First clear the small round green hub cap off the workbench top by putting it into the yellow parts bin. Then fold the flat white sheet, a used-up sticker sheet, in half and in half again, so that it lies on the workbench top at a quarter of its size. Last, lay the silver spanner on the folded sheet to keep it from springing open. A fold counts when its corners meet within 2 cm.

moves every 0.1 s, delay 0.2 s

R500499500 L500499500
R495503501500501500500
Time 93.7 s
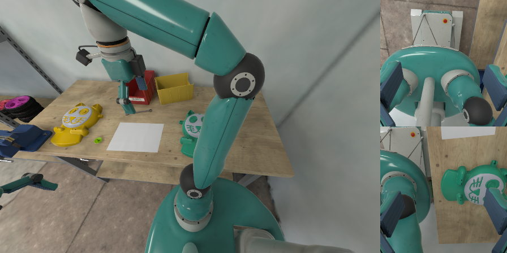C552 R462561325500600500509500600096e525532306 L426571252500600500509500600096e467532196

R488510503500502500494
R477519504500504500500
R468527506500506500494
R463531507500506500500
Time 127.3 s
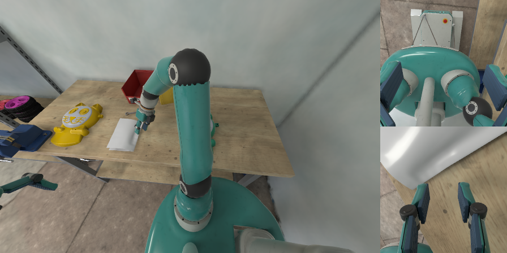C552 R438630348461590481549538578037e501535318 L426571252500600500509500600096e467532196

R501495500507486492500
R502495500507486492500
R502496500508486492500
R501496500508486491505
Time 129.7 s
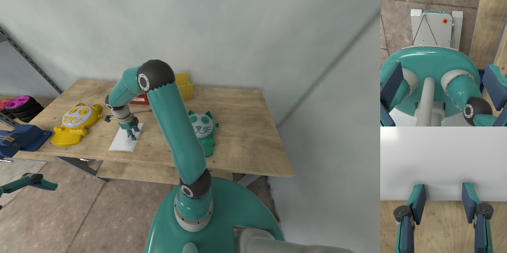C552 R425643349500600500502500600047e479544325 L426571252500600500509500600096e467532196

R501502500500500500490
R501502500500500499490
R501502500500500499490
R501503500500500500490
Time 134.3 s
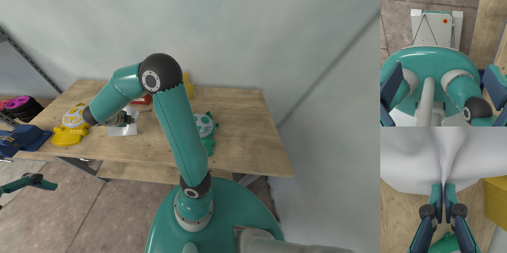C552 R425621355502578562502438578002e485536314 L426571252500600500509500600096e467533196

R501500505518500499500
R501500505518500499500
R501501506519500500500
R500503506519500500500
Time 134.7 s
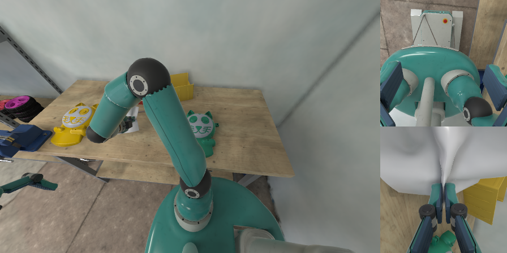C552 R426621358502555583501417555002e475540314 L426571252500600500509500600096e467532196

R500504506518501499500
R501505506518501499500
R501505506518500500500
R501506503518500500500
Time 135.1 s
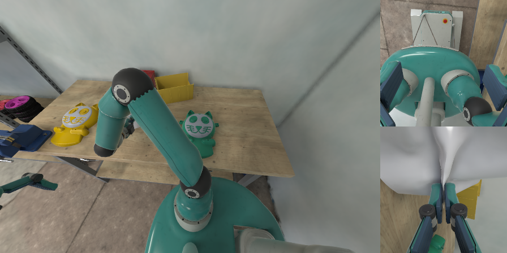C552 R425623361503530595501405530002e462548316 L426571252500600500509500600096e467532196

R501509495513500499500
R500512487507500499500
R500513481502500500500
R500514478498500500500
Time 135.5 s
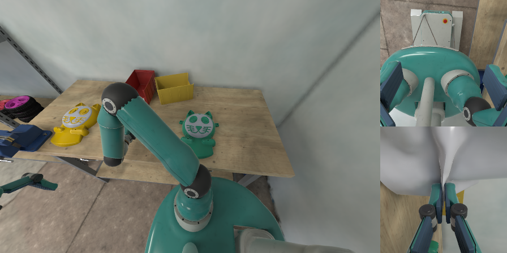C552 R426626361503510599500400510002e453556317 L426571252500600500509500600096e467532196

R500515477494500500500
R500516477490500500500
R500517479485500501500
R500516483483500501500
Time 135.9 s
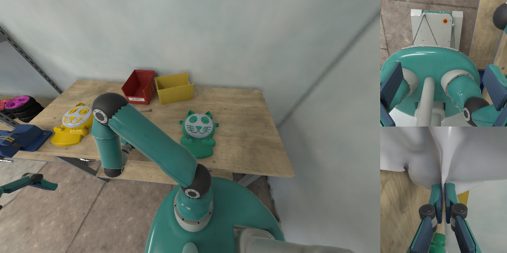C552 R425633352502511599500401511002e447560313 L426571252500600500509500600096e467532196

R501513488485500500500
R501509492489500500500
R500504496494500500500
hold
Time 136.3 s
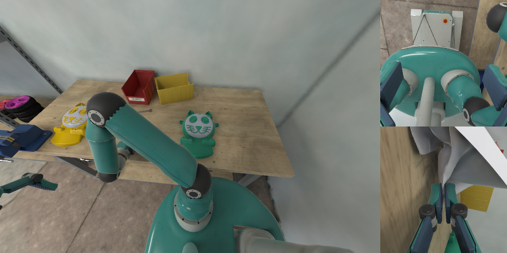C552 R425640344502533595501405533003e448556309 L426571252500600500509500600096e467533196

R500499500
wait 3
R500499500500500500511
hold
hold
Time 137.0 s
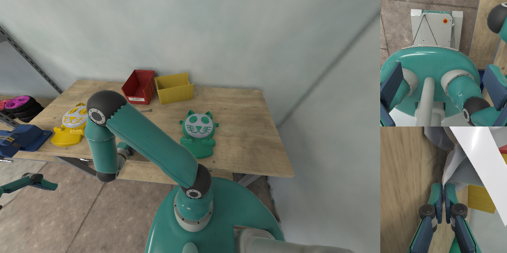C552 R425641343502537593501407537002e449555309 L426571252500600500509500600096e467532196

hold
R501498500499500500504
R501497500497500500500
R501497500493500500509
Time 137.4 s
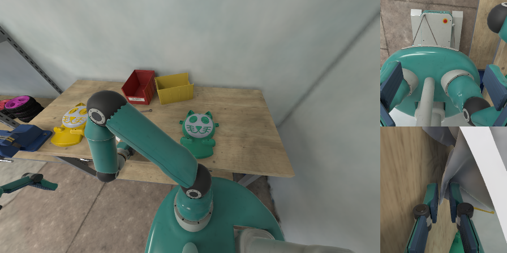C552 R425641343502538593501407538015e450555309 L426571252500600500509500600096e467532196

R501496501489500500500
R501495501487500500509
R500495501489500501500
R500496500491500501500
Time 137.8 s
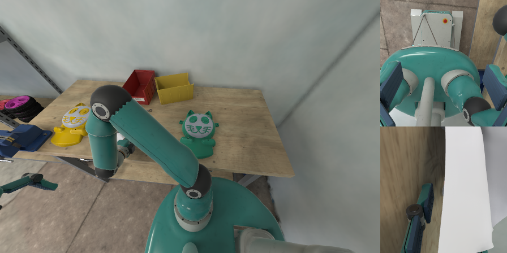C552 R425640344502548587501413548027e457549311 L426571252500600500509500600096e467532196

hold
hold
hold
hold
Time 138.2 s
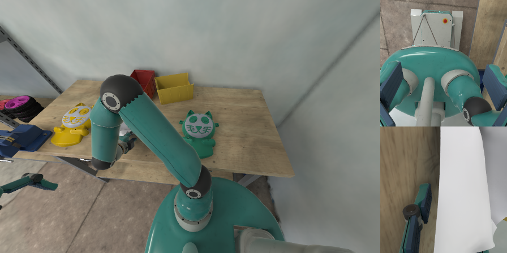C552 R425639344502557582501418557032e461546311 L426571252500600500509500600096e467533196

hold
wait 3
R505497497498500500500
R510495494495500500503
R515492492493500500500
